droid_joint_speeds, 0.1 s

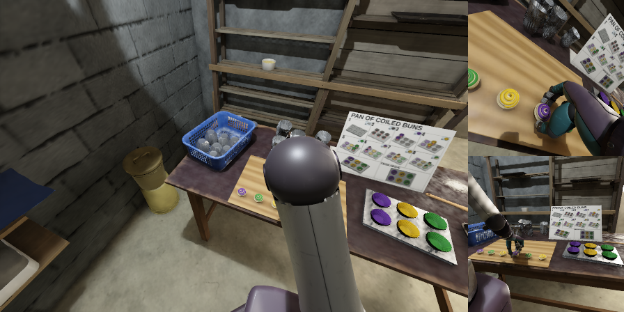R joints -47 38 -36 126 -12 -11 45, 481 83 35, 0 0 -100, 99 -16 0, 37, tips 15 19 125, 24 70 126, 6 71 126, -10 41 61, -21 40 55. Torso joints 705. Camera 18 185 744, 66 26 -70, 36 -93 0

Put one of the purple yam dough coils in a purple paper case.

[0.10, -0.47, -0.07, -0.07, -0.13, 0.48, -0.12, 0.77, 0.000, 0.000, 0.000, 0.000, 0.000, 0.000, 0.000, 0.000, 0.000, 0.000, 0.000, 0.000, 0.000, 0.000, 0.000, 0.000]
